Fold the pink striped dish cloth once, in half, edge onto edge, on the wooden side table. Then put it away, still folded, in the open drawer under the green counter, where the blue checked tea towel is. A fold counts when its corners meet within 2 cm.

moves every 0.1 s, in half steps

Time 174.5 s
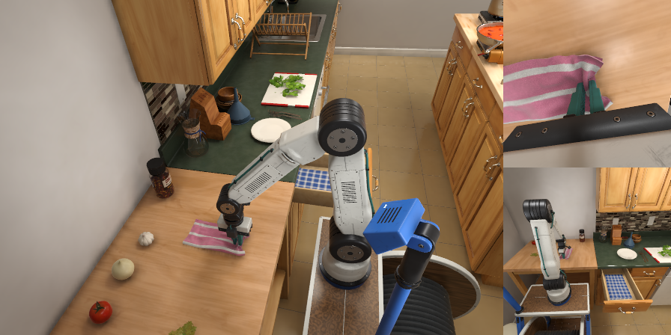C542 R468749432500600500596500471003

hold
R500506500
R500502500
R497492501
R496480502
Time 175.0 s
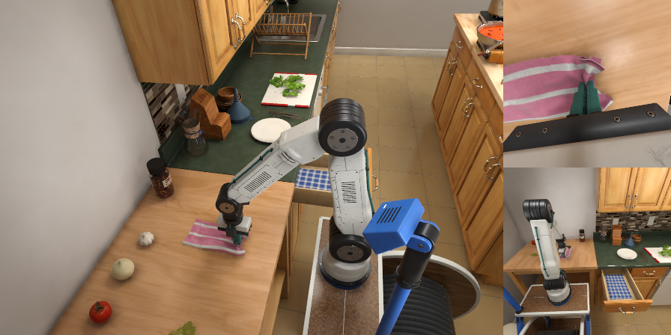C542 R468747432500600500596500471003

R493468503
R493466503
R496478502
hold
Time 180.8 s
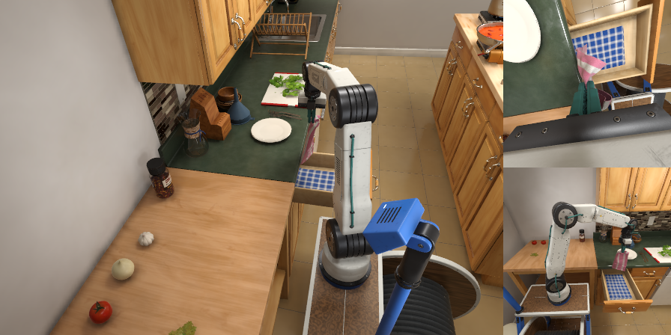C542 R549702551500600500597500475003

hold
hold
hold
hold
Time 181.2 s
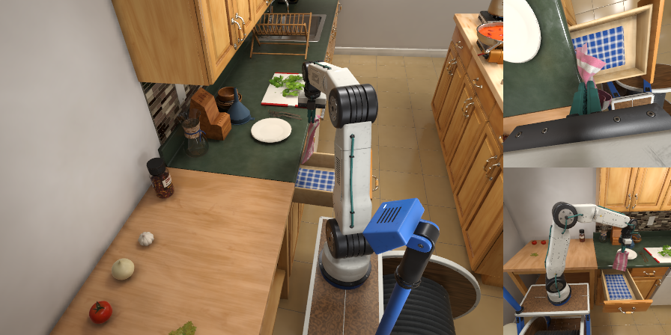C542 R549702551500600500597500475003

hold
hold
hold
hold
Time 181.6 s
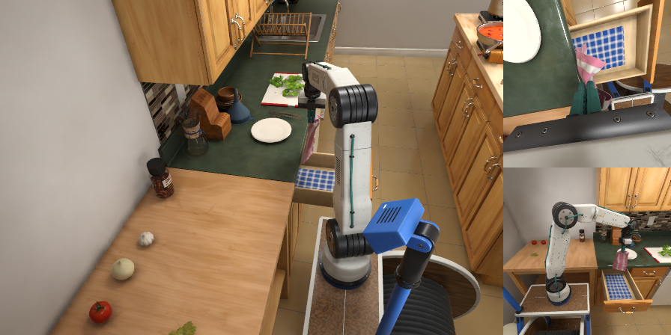C542 R549702551500600500597500475003

hold
hold
hold
hold
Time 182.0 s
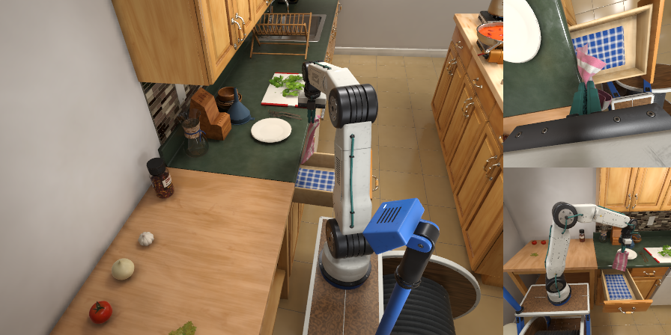C542 R549702551500600500597500475003

hold
hold
hold
hold
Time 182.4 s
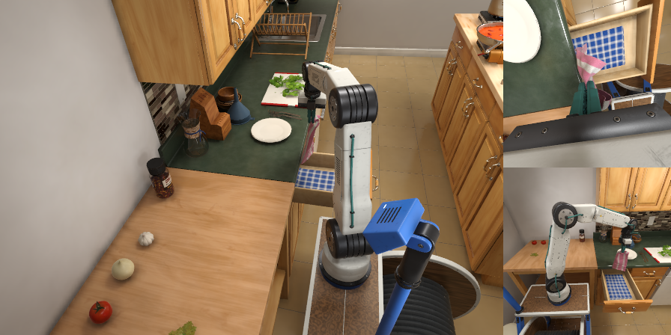C542 R549702551500600500597500475003

hold
hold
hold
R507522497
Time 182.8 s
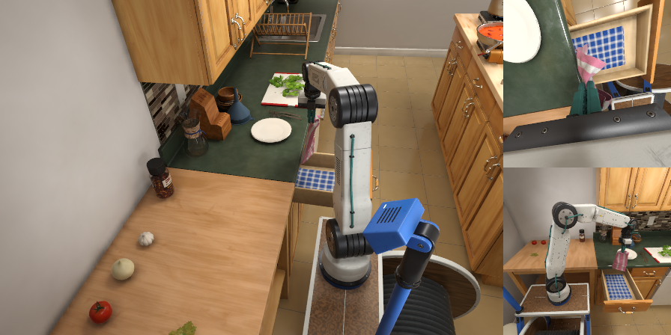C542 R549703551500600500597500475003

R513548495500502500500
R512574496
R506590499
R494592501
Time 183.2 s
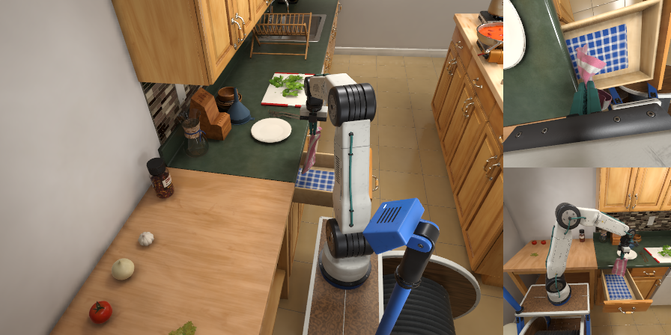C542 R551720550500600500597500474003

R485586504
R475576507
R474570506
R486566503
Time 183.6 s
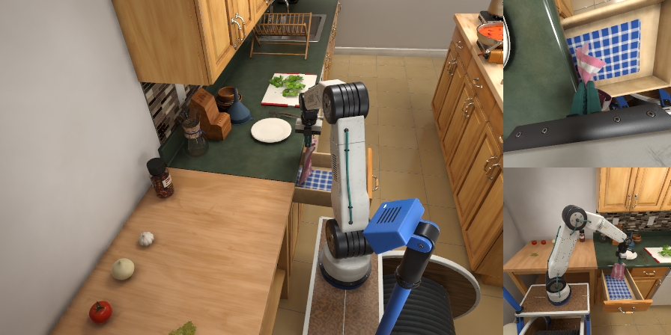C542 R546738552500600500597500474003

R503566499
R527564492
R549560485
R560558483
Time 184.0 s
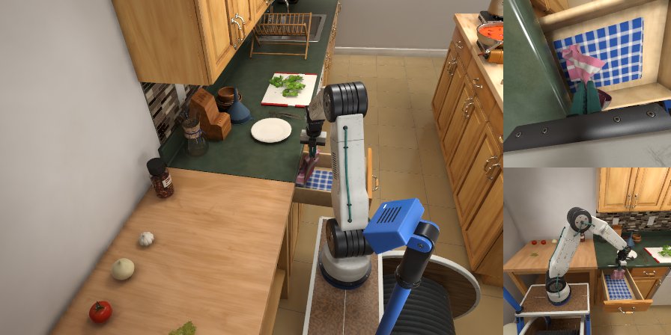C542 R553752549500600500597500474003

R560558483
R560558483
R561556482499500497500
R564550481498500492500
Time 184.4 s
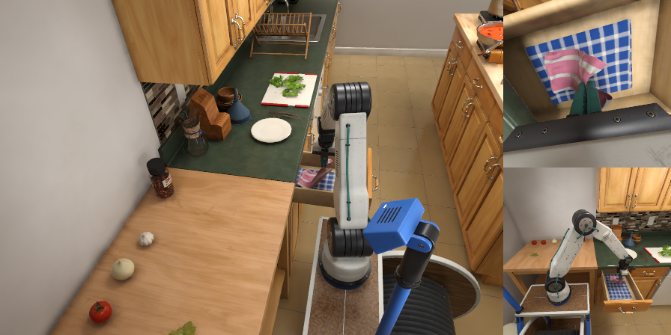C542 R567765546501600499597499474003

R564546481497500486500
R567542480495500482500
R567540480495500479500
R567538480495500479500
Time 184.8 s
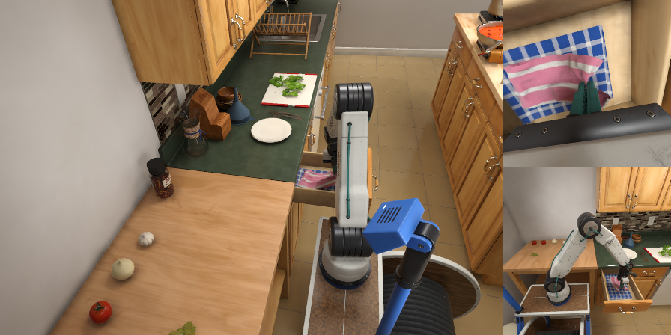C542 R582774542514599496596485474003

R566538482495500479500
R556538485495500482500
R541536487496500485500
R522530493
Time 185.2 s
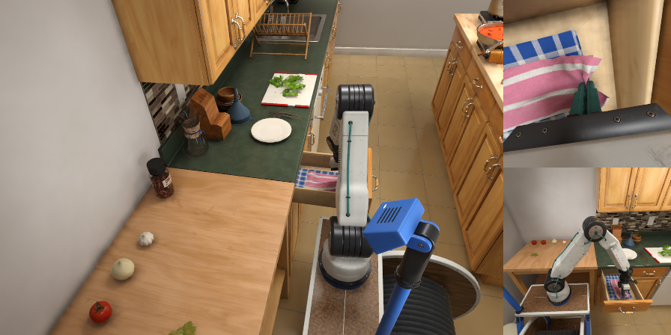C542 R593783539526596493593473475003

R504528498
R494526501
R493526503499500497500
R496514502
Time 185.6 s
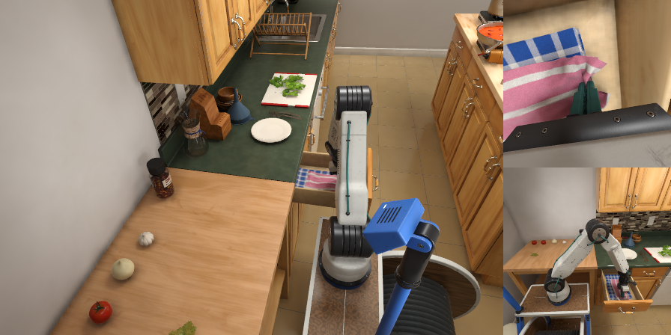C542 R592788539527596493593472475003

hold
hold
hold
hold
R504500498500500500519
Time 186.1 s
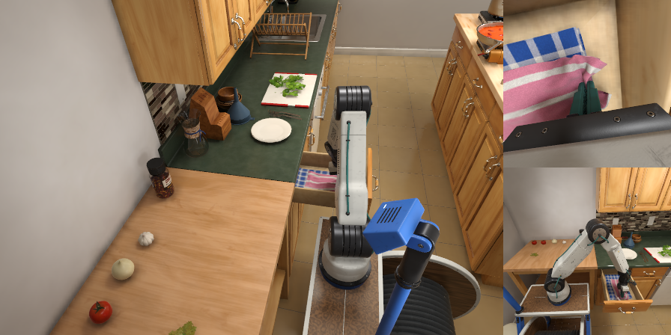C542 R592788539527596493593472475003

R507498497500500500535
R512496496
R515494496
R515490496
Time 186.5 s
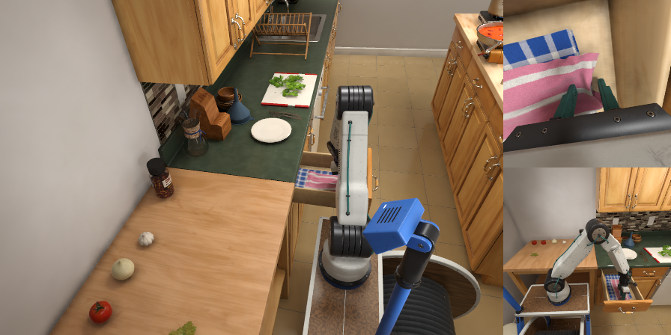C542 R595787538527596493593472475038

R509486497
R500470500
R491450503500500500540
R482426505501500503540
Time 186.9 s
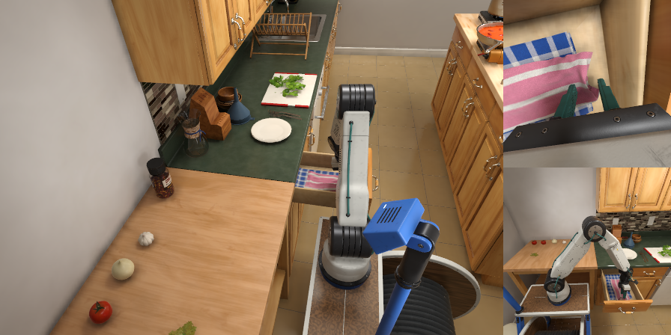C542 R594779538527596493593472475038

R477408506501500506540
R473400508502500511540
R469400510505500518515
R467400509506502519500
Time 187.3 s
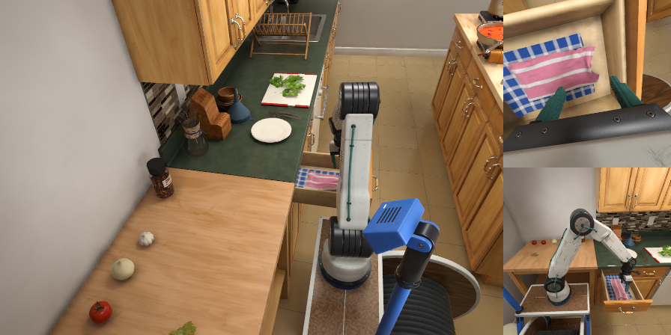C542 R588756540517598496595483474080

R467400509505502521500
R466404511504500519500
R469410510505500518500
R477430506504500515500
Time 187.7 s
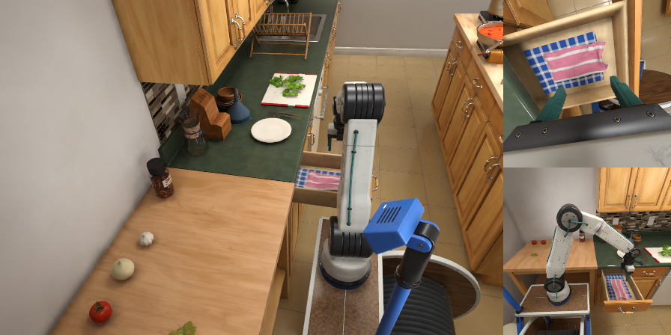C542 R581736542503600500596497473080

R485454504503500509500
R492478502501500506500
R497494501
hold
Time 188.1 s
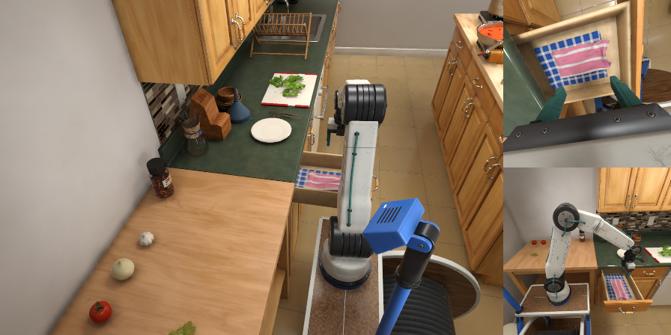C542 R579731542499600501596501474080

hold
R508500510498492499500
R516502523498484499500
R522506535500476500500
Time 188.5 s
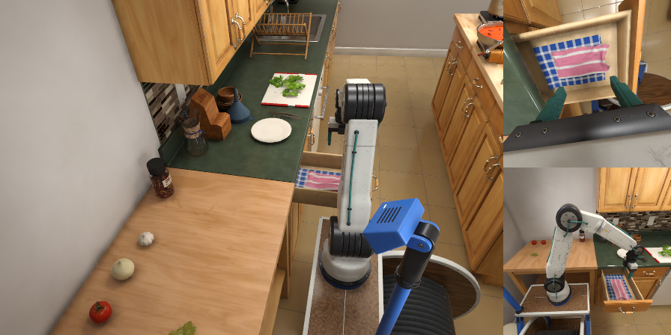C542 R581732546500600500598500482080

R527504543502468501500
R530506545500466500500
R530506545500466500500
R529506546500464500500
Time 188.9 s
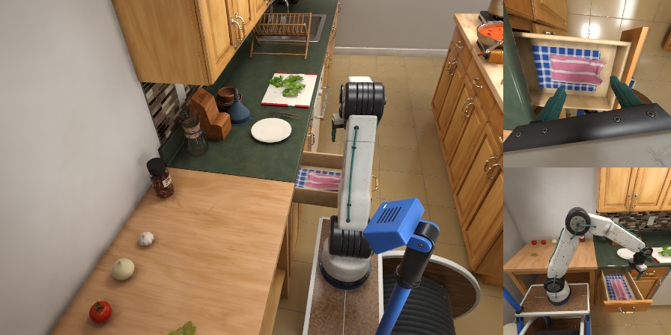C542 R588733556499600500600501509080

R530504548501464498500
R531504546501466498500
R531504546500466500500
R530506548500466500500
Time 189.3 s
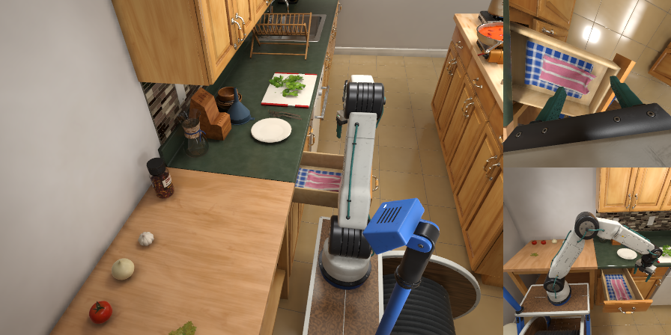C542 R594734567499600499594501535080

R530506548501466498500
R530506548501464498500
R530506548500464500500
R531506546500466500500
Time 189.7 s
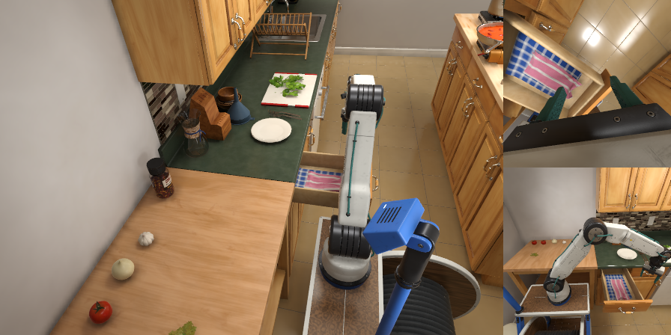C542 R601735578500600499580501560080

R529504546500466500500
R529504546500466500500
R530506548501466498500
R531506546503464499500
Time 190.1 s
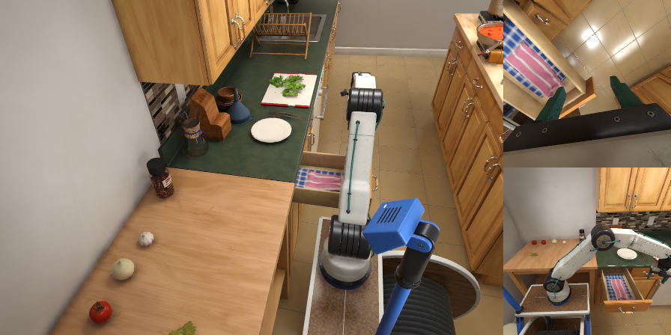C542 R608736588500600499561500579080

R531506546502464501500
R531504546500466500500
R529506546500466500500
R527504545501466498500
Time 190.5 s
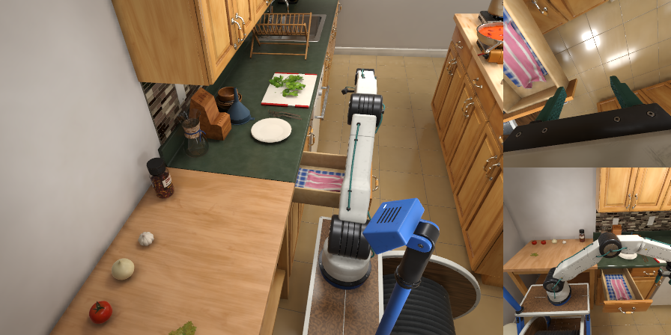C542 R614738599500600499538501593080

R527506543501470498500
R522504532500478500500
R515502520500484500500
R506500509
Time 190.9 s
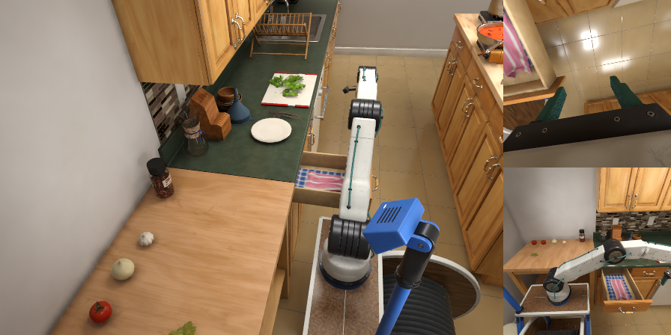C542 R618738605500600499522501597080

hold
hold
hold
hold
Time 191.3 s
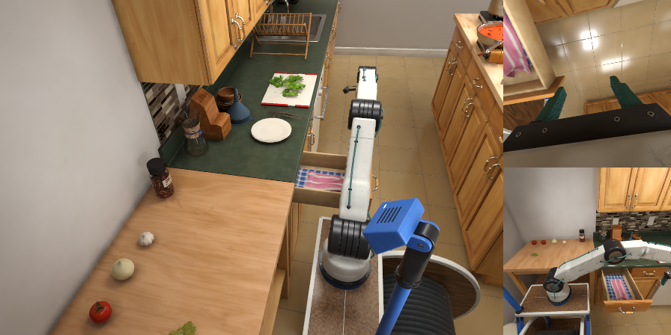C542 R618738605500600500523500597080

hold
hold
hold
hold
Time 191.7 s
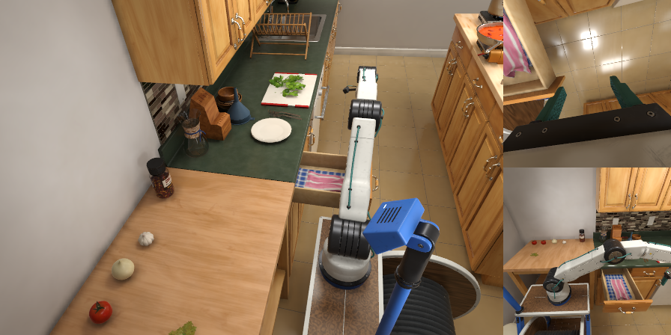C542 R618738605501600500523500597080

hold
hold
hold
hold
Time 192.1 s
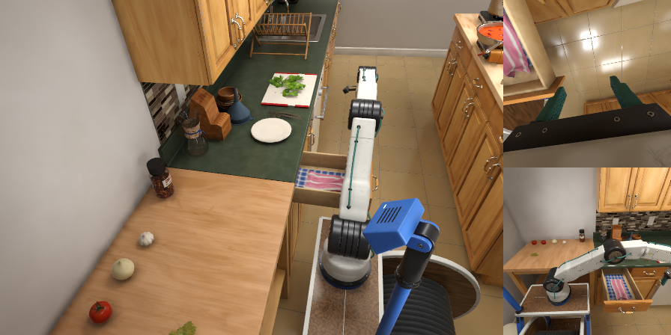C542 R618738605500600500523500597080

hold
hold
hold
hold
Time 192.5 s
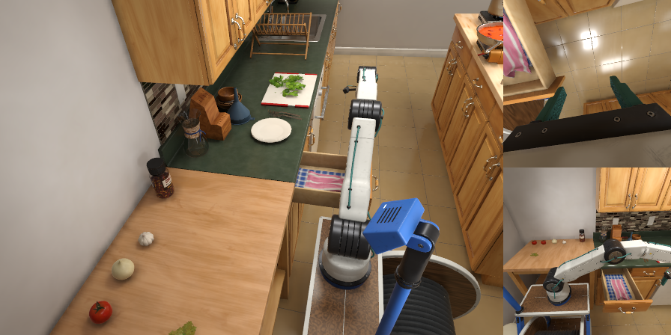C542 R618738605500600500523500597080

done
